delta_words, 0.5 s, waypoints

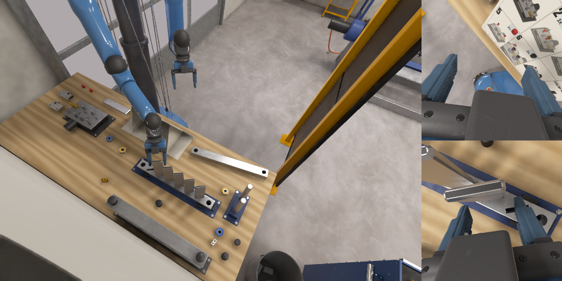R -183 942 459, 5 87 -49, -99 0 -10, 62. L -68 750 812, 8 93 -37, -98 1 -18, 94. Base. Camera 1884, 7 84 54, 100 -9 0

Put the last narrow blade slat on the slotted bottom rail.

R left 188 up 11 away 35 tipaway 13 cw 9 tipright 3 L left 1 tipaway 0 B500500500
